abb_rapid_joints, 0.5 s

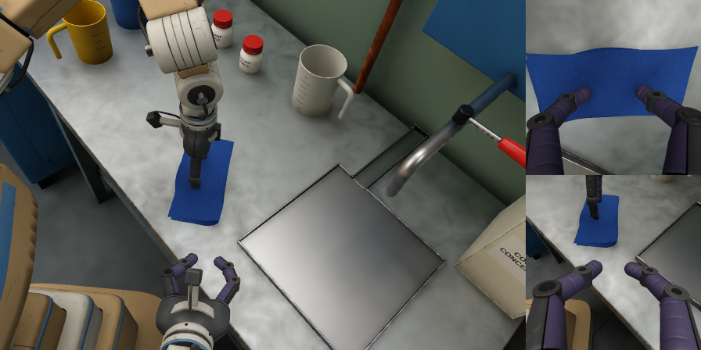R joints 65 10 -54 99 -64 -11 159, 371 115 892, 2 84 -54, 100 -2 0, 24, tips 0 -20 146, 0 20 147. L joints -46 134 46 126 -64 14 70, 333 327 831, 0 0 -100, 4 100 0, 49, tips 0 33 146, 0 -33 147. Torso joints 378. Camera 402 -98 1490, 7 54 -84, 99 5 12
T_ROB_R: MoveAbsJ [64.6,9.7,-54.4,98.8,-64.4,-11.5,158.6], vmax, fine, tool0;
T_ROB_R: g_MoveTo 24.1;
T_ROB_R: Set_thumb [0.0,-20.5,146.3];
T_ROB_R: Set_index [0.0,20.2,146.6];
T_ROB_L: MoveAbsJ [-46.3,134.1,45.7,125.8,-64.0,13.8,70.5], vmax, fine, tool0;
T_ROB_L: g_MoveTo 48.9;
T_ROB_L: Set_thumb [0.0,32.7,146.1];
T_ROB_L: Set_index [0.0,-32.7,147.0];
Set_torso [377.9];

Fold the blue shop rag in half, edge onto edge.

T_ROB_R: g_MoveTo 24.4;
T_ROB_R: Set_thumb [0.0,-21.2,146.5];
T_ROB_R: Set_index [0.0,20.5,146.6];
T_ROB_L: MoveAbsJ [-48.0,134.7,45.4,125.0,-63.0,12.5,70.6], vmax, fine, tool0;
T_ROB_L: g_MoveTo 46.6;
T_ROB_L: Set_thumb [0.0,32.0,146.1];
T_ROB_L: Set_index [0.0,-31.7,146.9];
